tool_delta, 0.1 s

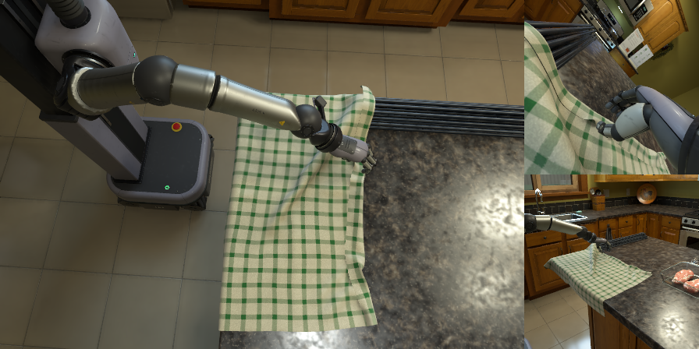R 224 813 316, 26 96 -7, 91 -27 -31, 27, tips 13 22 103, 18 61 105, 3 63 105, -11 63 103. Camera 1767, 0 95 33, 100 0 0

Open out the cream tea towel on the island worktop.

R504498499481499497497t500495501i500501500m500498500r500499500
